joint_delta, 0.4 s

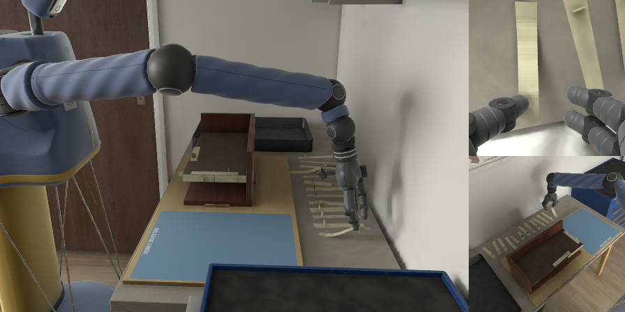R joints 103 23 -123 54 -65 14 53, 1086 -341 61, 24 -8 -97, 33 94 0, 40, tips 0 -32 177, 15 31 178, -15 31 178. Torso joints 608. Base. Camera 815 -1462 649, -6 94 -34, 100 7 0

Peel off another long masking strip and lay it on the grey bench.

R504511505519512487505499t500500500i500500500m500500500 B500500500
